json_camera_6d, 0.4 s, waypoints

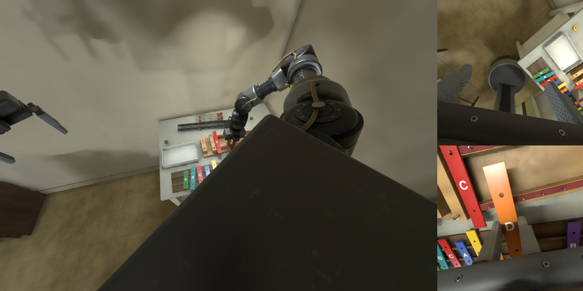R 74 -12 858, -11 56 82, 96 -14 23, 24. L -473 -7 377, 0 54 84, 66 -63 41, 110. Base. Head -49 57. Camera 817, 0 -54 -84
{"right": {"position": [0.074, -0.012, 0.858], "rotation": [-0.246, -0.815, 0.524, 0.963, -0.143, 0.230], "gripper": 0.024}, "left": {"position": [-0.473, -0.007, 0.377], "rotation": [-0.752, -0.555, 0.356, 0.660, -0.633, 0.406], "gripper": 0.110}, "base": [0.000, 0.000, 0.000], "head": [-0.851, 1.001]}

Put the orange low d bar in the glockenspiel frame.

{"right": {"position": [0.025, -0.049, 0.892], "rotation": [-0.238, -0.820, 0.521, 0.956, -0.104, 0.273], "gripper": 0.000}, "left": {"position": [-0.473, -0.006, 0.377], "rotation": [-0.752, -0.555, 0.356, 0.659, -0.633, 0.406], "gripper": 0.110}, "base": [0.000, 0.000, 0.000], "head": [-0.849, 1.001]}
